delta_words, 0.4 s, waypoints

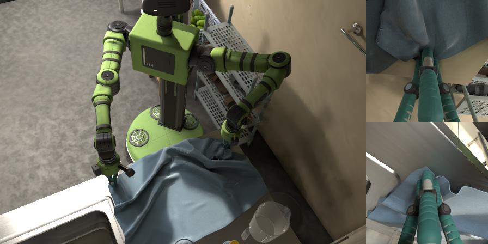R -214 1244 503, 3 97 -26, -12 26 96, 7. L 257 1247 690, 1 100 0, -91 1 42, 8. Camera 2169, 4 84 54, 100 -5 0

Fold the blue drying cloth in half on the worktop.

R right 5 down 4 near 3 tipaway 0 close 5 L left 6 down 2 near 5 tipaway 0 close 6
